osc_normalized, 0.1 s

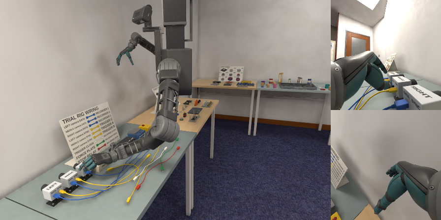R 399 -352 552, 0 0 -100, 100 0 0, 96, tips 15 -12 123, 21 106 124, 4 106 125, -13 107 122. L 478 445 109, 80 29 -53, -18 -72 -67, 16, tips 15 -24 124, 15 -68 125, 7 -44 73, -10 -41 66. Base. Camera 24 1303 681, 4 -95 -30, -100 -3 -4

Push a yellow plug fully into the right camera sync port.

[0.000, 0.000, 0.000, 0.000, 0.000, 0.000, -1.00, 0.000, 0.000, 0.000, 0.000, 0.000, 0.000, 0.000, 0.000, 0.000, 0.000, 0.000, 0.000, -0.044, 0.003, 0.039, -0.051, -0.015, 0.096, 0.72, 0.000, 0.000, 0.000, 0.000, 0.000, 0.000, 0.000, 0.000, 0.000, 0.000, 0.000, 0.000, 0.000, 0.000, 0.000]
